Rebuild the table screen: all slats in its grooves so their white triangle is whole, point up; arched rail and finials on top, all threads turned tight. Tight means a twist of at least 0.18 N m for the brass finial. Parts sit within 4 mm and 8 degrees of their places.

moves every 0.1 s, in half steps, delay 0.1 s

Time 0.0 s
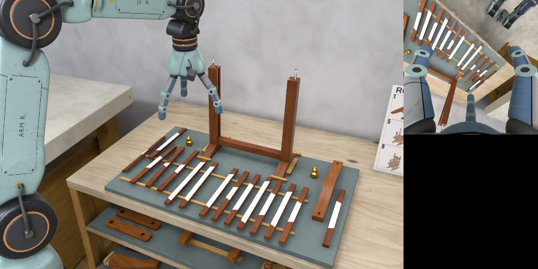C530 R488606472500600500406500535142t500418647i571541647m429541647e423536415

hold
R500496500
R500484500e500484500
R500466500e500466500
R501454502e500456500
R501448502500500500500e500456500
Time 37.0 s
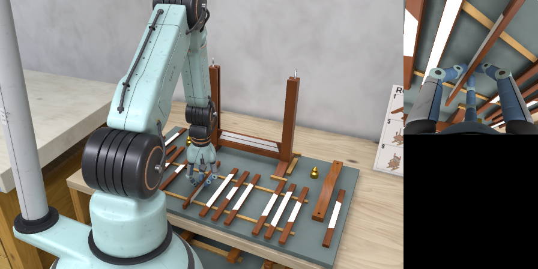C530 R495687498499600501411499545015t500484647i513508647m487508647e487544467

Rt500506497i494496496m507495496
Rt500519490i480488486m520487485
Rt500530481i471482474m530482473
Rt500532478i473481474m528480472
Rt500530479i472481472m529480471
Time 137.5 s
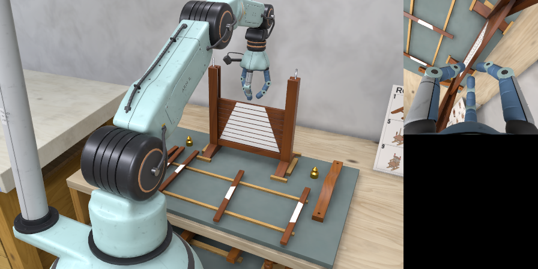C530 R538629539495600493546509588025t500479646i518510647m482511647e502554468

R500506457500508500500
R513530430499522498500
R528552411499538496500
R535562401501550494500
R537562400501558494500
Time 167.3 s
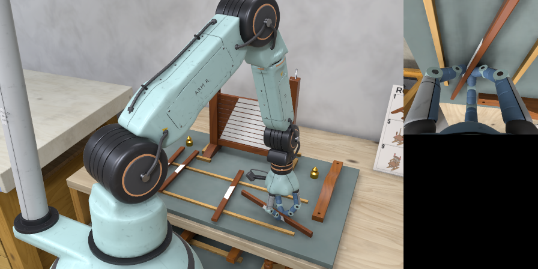C530 R553690460507599491580500560005t500484644i506505641m495506641e522548447

R496500501502488503500t500498501i505502503m495500503
R486500505508466507500t500497501i506502503m494501503
R480500507510452510500t500499501i503500502m497500502
R479498508507448510500i502500501m498500501
R485498506505460506500t500506498i493495496m507495496
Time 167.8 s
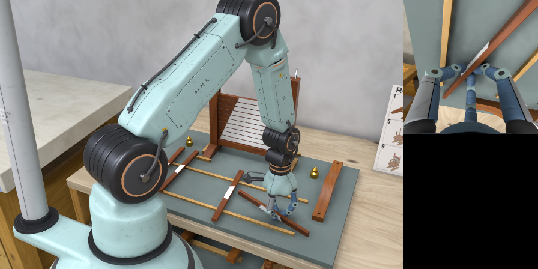C530 R549690461502600498557500582014t500481646i511507645m489507645e522546446

R494500505502480503500t500516492i483489488m518489488
Rt500524486i474484478m526485478
Rt500519490i483488487m518488486
Ri482488486m519488485
hold
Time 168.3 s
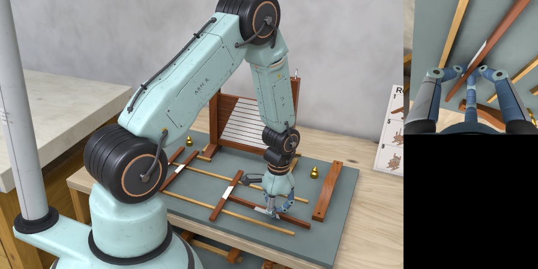C530 R548690462501600499550500587004t500485644i505505642m494505642e522546445

hold
R500480503
R497456510
R493430528501500502500
R488412547
R484404562500498503500t500519489i481486484m521486483
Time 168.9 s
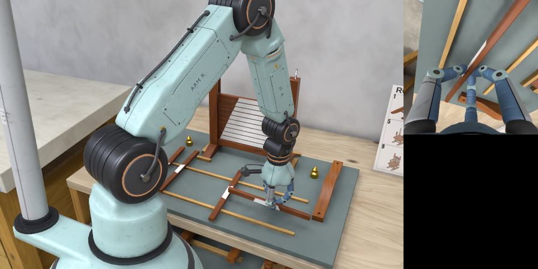C530 R547680465501600500550500587004t500485644i505505642m494505642e517540444

R481404572499496506500t500522487i478485481m524485480
R482406576498496507500t500525484i475483477m526483476
R483406578498498507500t500526483i474482475m527482474
R482406576500498507500
R482404576500496507500
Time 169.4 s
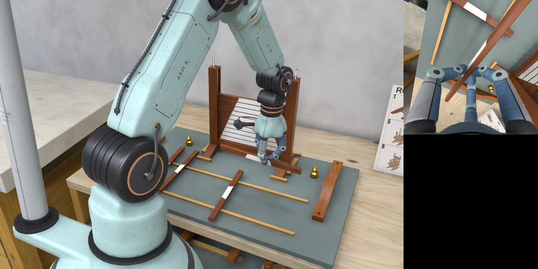C530 R542654484497600498548503588003t500485644i505505642m495505643e503528442

R484406575500496507500
R484406575500496507500
R482406576500496507500
R482406576499496506500
R483406578499498506500
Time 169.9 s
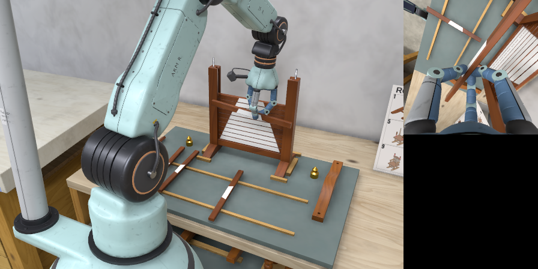C530 R537627505491600498544506589003t500485644i505505642m495505643e497526444

R485408576500498507500
R484414572
R488426564501498504500
R496452551
R504478535
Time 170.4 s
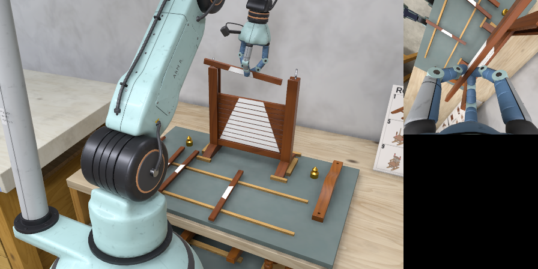C530 R532602525486599497542508590003t500485644i505505642m495505643e497533453

R504494519
hold
hold
Rt500524486i476484478m525484477
Rt500518490i482487485m520487484
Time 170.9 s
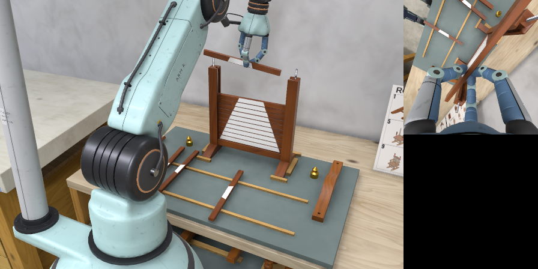C530 R533599530486599497542508590003t500485644i505505642m495505643e498537457

Ri483487486m519487485
hold
hold
R513502500503500500500
R525504504504500499500
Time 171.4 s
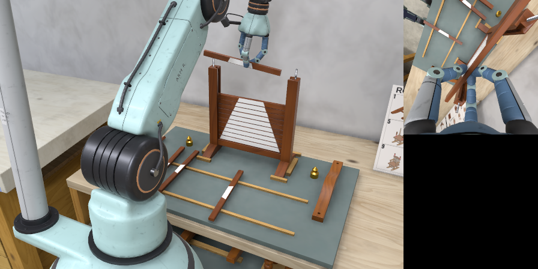C530 R533599530486599498542508590004t500485644i505505642m494505643e498537456

R528506504506498498500
R522506503507498500500
R513504500
hold
hold
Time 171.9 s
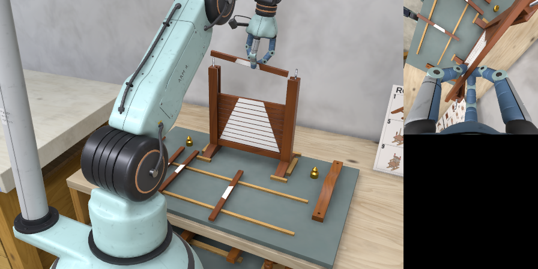C530 R539600530486599502541504591004t500485644i505505642m494505643e501538456

hold
hold
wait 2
R509504518
R518508534498502501500
R519514536t500519489i481486484m520487483
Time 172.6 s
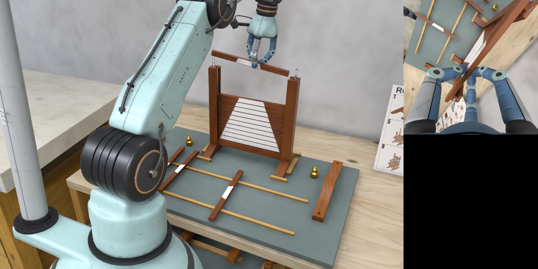C530 R541601534486599502542504591004t500485644i505505642m494505643e503545460

R516514531t500518491i483487486m519487485
R509512516
R502514503t500518490
R502516499
R502518499
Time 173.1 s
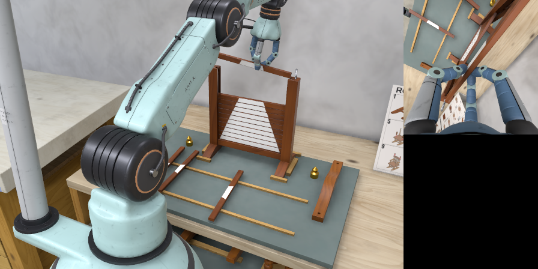C530 R543605538486599502542505591004t500485645i505505642m494505643e506553464

R502516499498500494500
R503514498496500491500
R502512499494500489500
R501516502494500489500
R498522501496500491500
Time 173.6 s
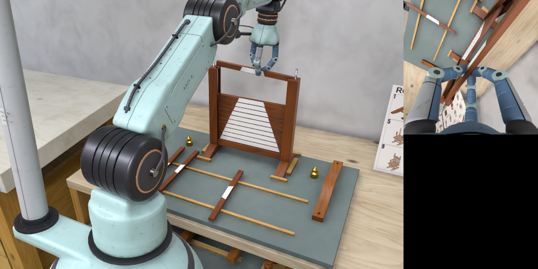C530 R544609538492600498542505591004t500485645i505505642m495505643e505551464

R497526500496500491500
R498514501
hold
R500502500
hold
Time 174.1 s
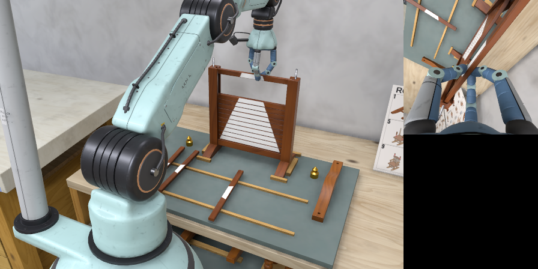C530 R543613538497600496542505590004t500485645i505505642m494505643e502551465

hold
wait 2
R500516500
R497538500
R497562500
R500572500
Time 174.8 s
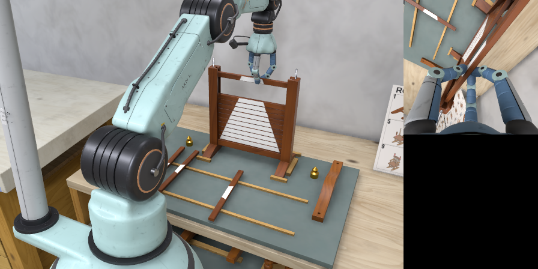C530 R543617538497600496542505590004t500485645i505505642m494505643e502551465

R500562500
R500538500t500515492i485490489m516490488
R500518500t500505498i495496497m506496497
Rt500499500i501500500m499500500
Rt500497500i502501500m498501500
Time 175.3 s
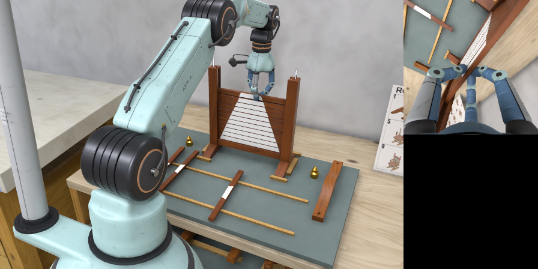C530 R543631538497600496542505590005t500484645i505506643m494505643e503553466

hold
hold
hold
hold
Rt500491501i513506502m487507502
Rt500490501i518508503m482509502
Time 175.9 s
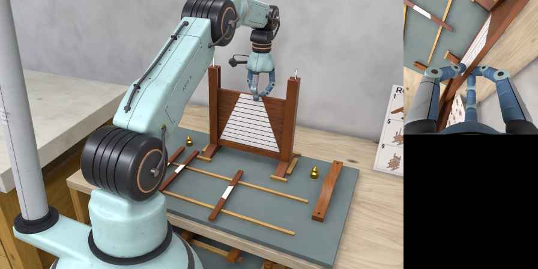C530 R543631538497600496542505590015t500479645i510508643m490507644e503553466

Rt500493501i515506503m486507502
Ri507503502
hold
Rm500500501
Rm500500501
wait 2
R500486500t500503499i495497498m504497498
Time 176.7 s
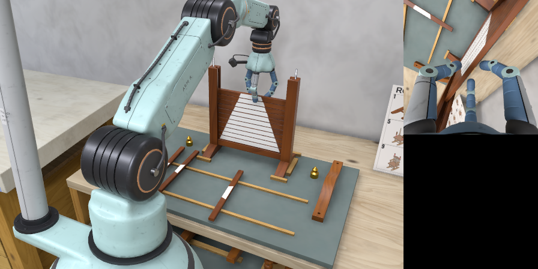C530 R543631538497600496542505590040t500472646i524514647m476514647e503553466

R498470501t500512496i485491493m515491493
R498458501t500504500i496498500m504498500
R500456500t500501501i500500502m500500502
R500462497t500500502m497501503
R497476492t500508497i490494495m510494495
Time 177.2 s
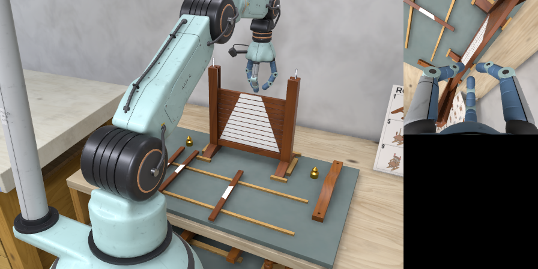C530 R543621538497600496542505590027t500478646i518510646m482511646e502551465

R488490481500498500500t500502501i500500501m501500501
R480504467500492500500t500508497i488493495m511493495
R468526444501478502500t500497501i504502502m496502502
R456548425501462502500t500497501i505503502m495503502
R450558417501450502500
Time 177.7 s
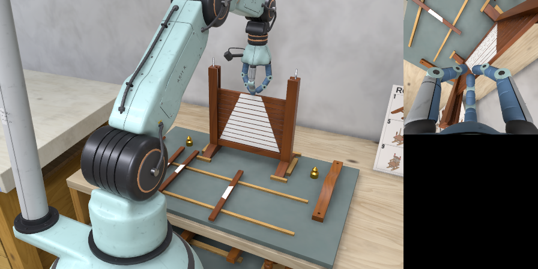C530 R536625526498600496527504596018t500482645i514508645m486508645e497536456

R450562417503442500500
R452562419503438500500t500499501
R452562419501436502500
R451562422501434502500
R454564425501434502500
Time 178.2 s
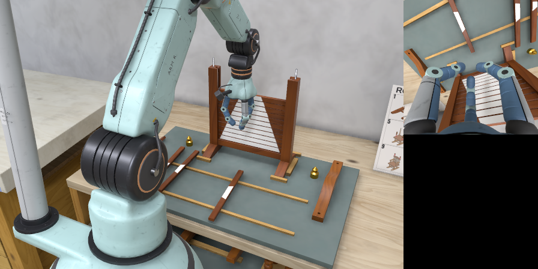C530 R524641506499600498474501597025t500480647i517510646m482510646e492526448

R455570426501434502500
R458576431501434502500
R467588442502436499500
R475596456502442499500
R485598476500450500500
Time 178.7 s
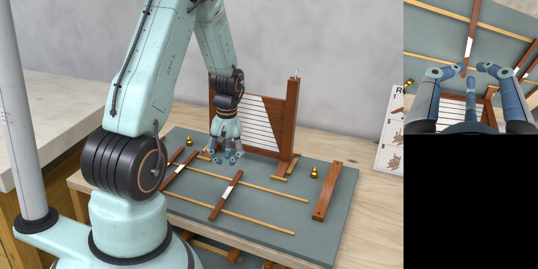C530 R513663488500600500423500563025t500479647i518510646m482510646e491526447

R495592494500460500500
R500570500500476500500
R500544500502490499500
R500520500
hold
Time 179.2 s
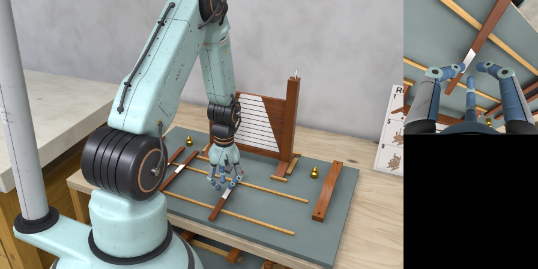C530 R512682486500600500409500542025t500479647i518510646m482510646e497538458

hold
hold
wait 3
R500510500
R498520501498502501500
R498520501
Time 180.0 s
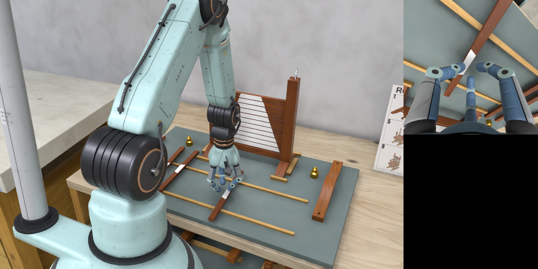C530 R512684486500600500409500542025t500479647i518510646m482510646e498540460

R500514500500500500500
R500508500
R502506499
R506504498
R509504496
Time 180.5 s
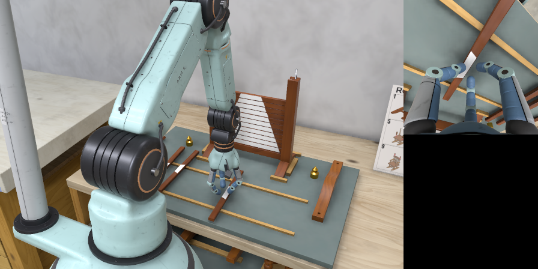C530 R512686486500600500410500543023t500481646i518510646m482510646e498542460

R511508494t500498501
R511508494t500498501
R511508494t500498501
R511506494
R509504496
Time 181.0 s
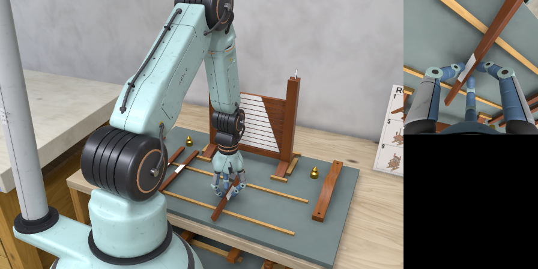C530 R515687484500600500410500543025t500479647i518510646m482510646e501543460

R506502498
Rt500501499
hold
Rt500506499i496498500m504498500
Rt500504500
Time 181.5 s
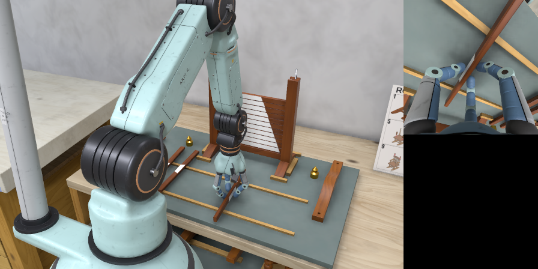C530 R516688484500600500409500542024t500480646i517510646m482510646e502543460

Rt500504500i496498500m504498500
Rt500504500i496497500m504497500
Rt500502500i496497500m504497500
Rt500499500i500499500m504497500
Rt500506497i493496496m507496496
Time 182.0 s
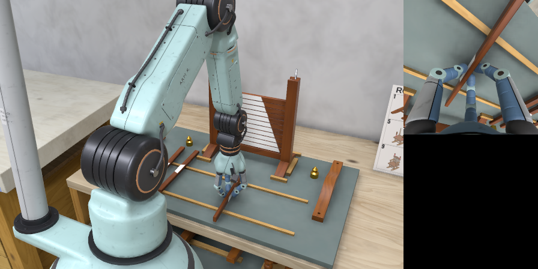C530 R516687484500600500409500542014t500484647i512508647m488508647e501543460

Rt500519490i479487486m520488486
Rt500529481i469481473m530482473
Rt500532478i471480472m528480472
Ri473480473m526480474
Rt500530479i474480474m528480472
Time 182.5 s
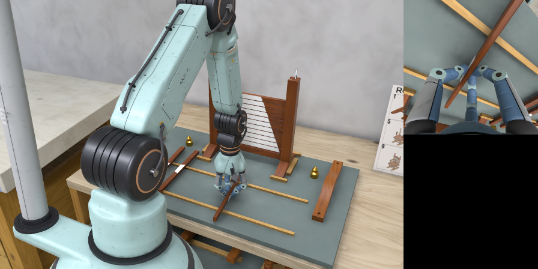C530 R516688484500600500409500542003t500487645i505506643m495506643e501543460

hold
Ri474479475
hold
R500496500
R501480502
R502458506500502500500i475478475
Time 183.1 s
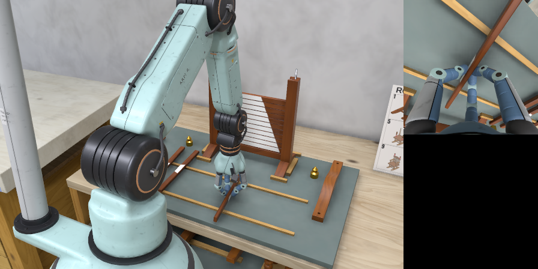C530 R516687484500600500409500542003t500487645i506506643m495506643e501543460

R507428520500514500500
R512404536500530503500
R516398545499542506500
R517404550498550507500
R518408551498554507500t499530479i476477475
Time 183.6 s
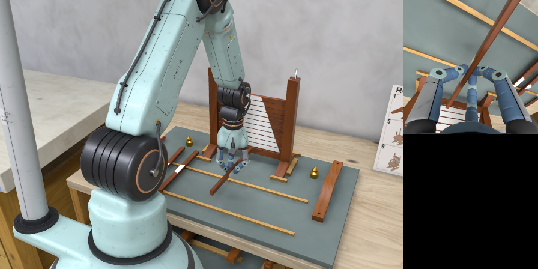C530 R518667491498600500420499560003t500487645i506506643m496506643e496531451

R517412550498556507500
R518414547496558505500
R516416545495558506500
R518416547495558506500
R518418547495558506500t499530479i476476475
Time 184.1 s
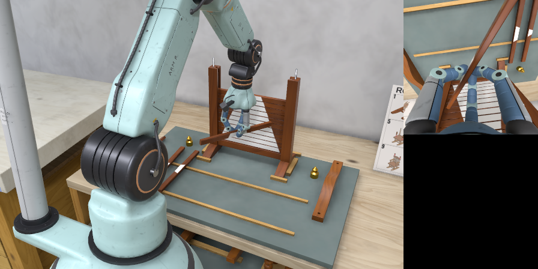C530 R523642504492600499463498593003t500487645i506506644m496506643e493526447

R518416547495558506500
R518416547495556506500
R517412550492556506500
R517410550492554506500t499530479i477476476
R518412551494548505500t499530478
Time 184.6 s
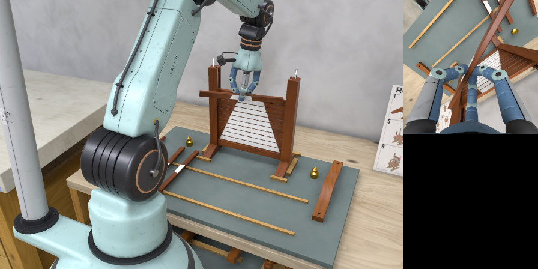C530 R528615519486599499522504598003t500487645i506505644m496506643e495529449

R519420548494538505500t499531479
R516444541495526504500t499531479
R513472530498512501500t499531478m526481473
R508490517500504500500t499531478i477476476m526480473
Rt499531478
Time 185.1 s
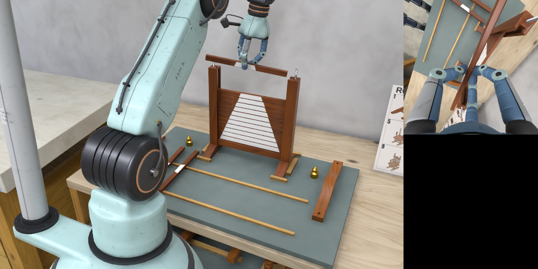C530 R532600529483598499546509589003t500487645i507505644m497507643e498536455

Rt499531478
Rt498531478
Rt498531478
Rt498531478i473479475m521481476
Rt499531478m518481479
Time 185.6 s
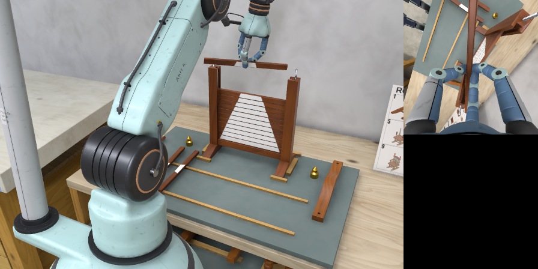C530 R532599530483598500546508588005t500486646i511502645m504506640e499536456

Rt499531478i471481475
Rt499531478m517481479
Rt499531478
R498500497t499531478i471482475m517480479
R491496484500502500500
R483494468500504500500
R472510446499506498500
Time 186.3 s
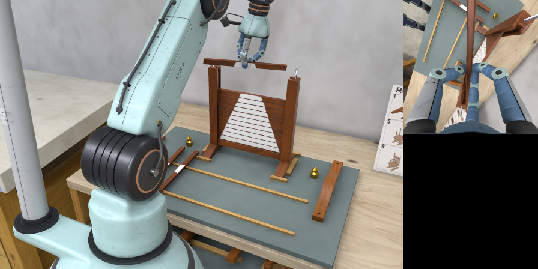C530 R531599527483598500547508588005t500486646i511502645m504506640e497532452

R465538434496510498500
R473576450496512498500t499531478i470483476m516479479
R487608472498514497500
R493622488496516495500
R497622492495518496500
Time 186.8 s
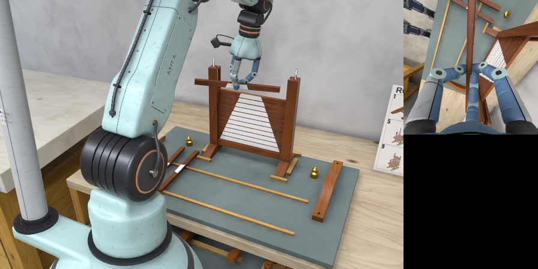C530 R525615515484599500555509583005t500486646i511502645m504506640e492525446

R498622497496518495500
R499620498496518495500t499531477i470484476m516478478
R499622498496518495500
R502622499498518494500
R500620497498516494500
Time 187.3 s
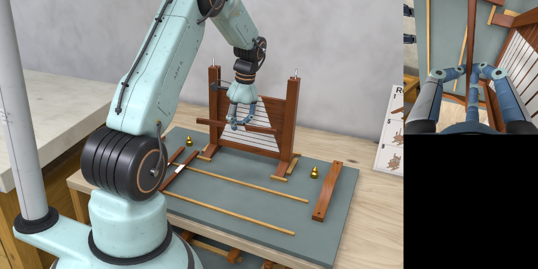C530 R524652514489599497570510571005t500486645i511502645m503506640e498539458

R499620498499516496500i470485477m516477478
R499614498499514496500
R499602498498510497500
R499576498499506498500
R500552500
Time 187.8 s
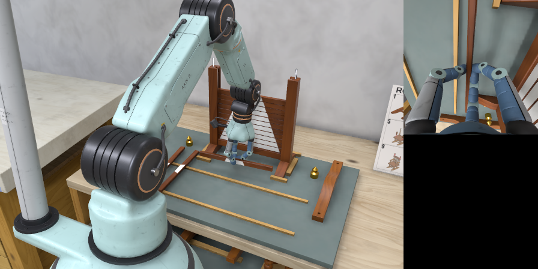C530 R524683514491600496579509561005t500486645i511502645m503506640e503555468

R500528500i469486477m516476477
R500514500
R500510500
R500510500
Ri469487477m515475476
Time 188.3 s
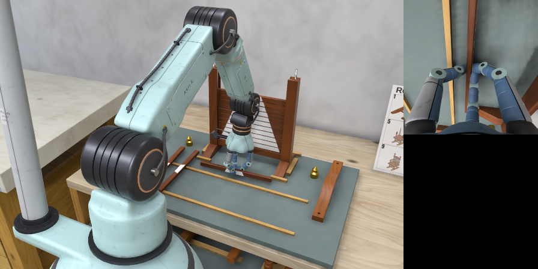C530 R524689514492600497579509561005t500486645i511502645m503506640e504559469

hold
hold
Ri469488477
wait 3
Rt500517490i483494491m509486489
Rt500499500i499500500m501500500
Rt500498500i502501500m498501500
Rt500497500i503502500m497502500
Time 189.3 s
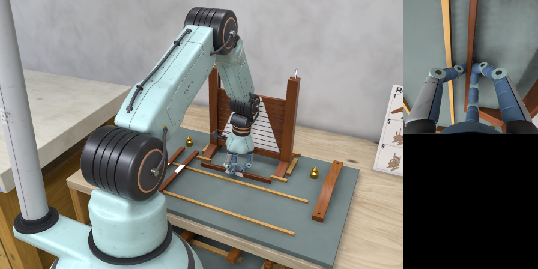C530 R524689514492600497579509561008t500483646i512502645m502507640e504559469

Rt500495499i506505500m490503502
Rt500494499i505506501m487504504
Rt500496500i506507502m485502505
Rt500500501i505507502m489501504
R500502500t500499500i502505501m493499502
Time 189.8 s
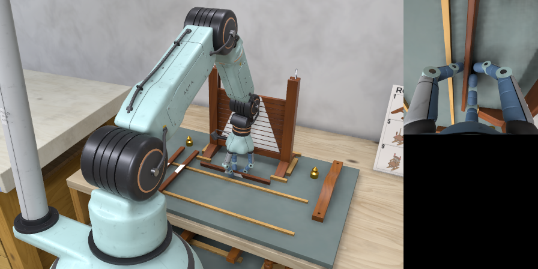C530 R524690514492600497579509561020t500477646i516506645m490511644e504559469

Rt500505498i494499498m502496498
Rt500509496i488494495m509492495
Rt500514494i482490490m516489491
Ri486492492m514490492
Rt500507497i495497498m506494497
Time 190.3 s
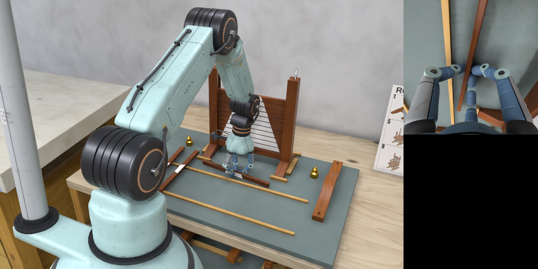C530 R524690514492600497579509561006t500483644i506504641m494506641e504559469

Rt500504499i499499500m500497500
Rt500501500i501501502m497498502
Rt500500501i503502502m496499502
R494500505502494496500t500499501i505503503m494500503
R484500512504482492500i503502502m496500502
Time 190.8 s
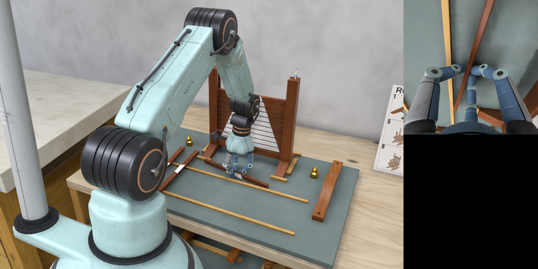C530 R524690514492600497579508561010t500481645i509505643m493507643e504559469

R475498516506472491500i503502502m497500502
R473498518506470491500
R474498519504476492500i505503501m494503501
R474498519502488496500t500499500i505503501
R481500514t500498501i506503501m494503501
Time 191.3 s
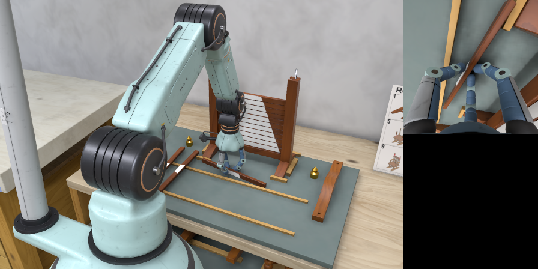C530 R517689519500600500563500578020t500480646i515508646m485509646e497557472

R492500506
hold
R500500500t500505500i496498500m504498500
Ri496498500
Rt500505500i496498500m504497500
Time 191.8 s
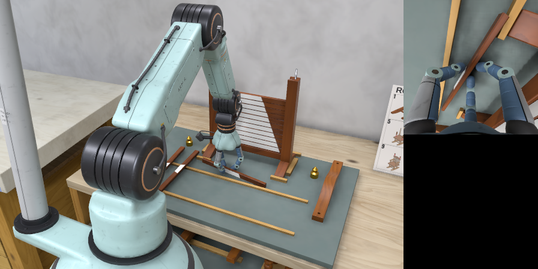C530 R516689520500600500563500578022t500481647i517509646m484510647e496557472

Rt500505500i496498500m504497500
Rt500505500i496498500m504497500
Rt500500499i496498500m505497499
Rt500503499i499499500m502498499
Rt500515493i486491491m515490490
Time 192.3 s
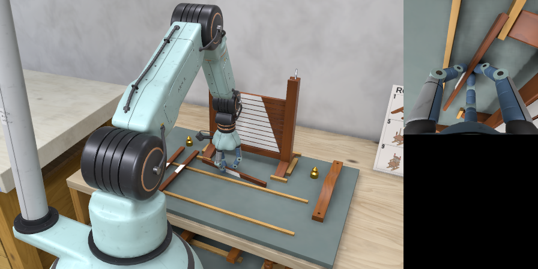C530 R516689520500600500563500578013t500483647i512507647m488507647e496557472

Rt500527485i473484479m527483478
Rt500533477i468480469m533479468
Ri473480473m527479473
Ri471480471m529479471
Rt500531479
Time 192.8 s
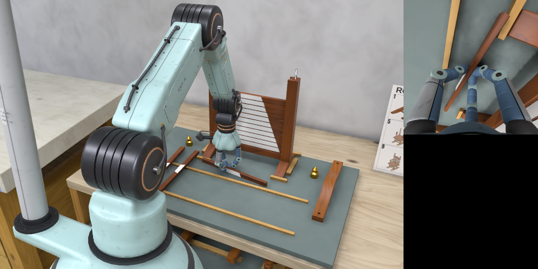C530 R516689520500600500563500578004t500487646i506506644m496507644e496557472

hold
hold
R500478500
R503452500
R508420504501498502500
R515392506500496503500
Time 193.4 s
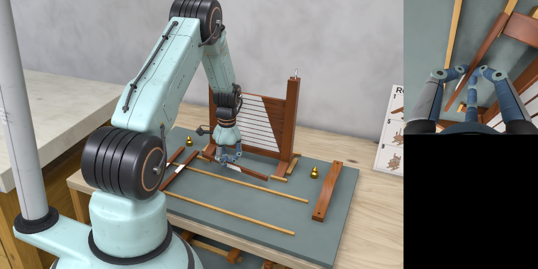C530 R516682520500600501563499578004t500487646i506507644m496507643e496554470

R522376509499496506500
R523374510499494508500
R526376511499492508500
R527374512500492507500
R525372514500492507500
